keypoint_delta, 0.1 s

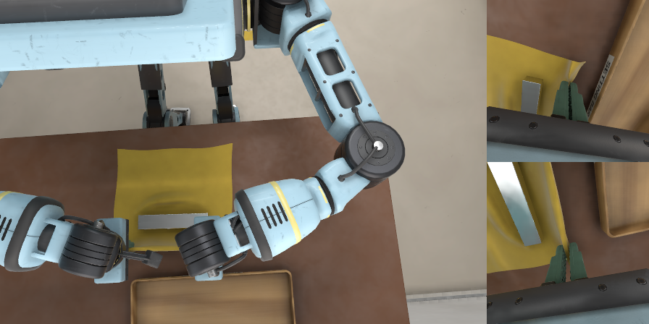R -239 845 -7, 1 100 0, 5 0 -100, 8. L -66 849 -3, 0 100 0, 4 0 -100, 2. Base. Camera 893, 0 98 20, 100 0 0

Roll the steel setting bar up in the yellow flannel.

R496478531501500495500500504 L499478530500500505500500496 B500500500
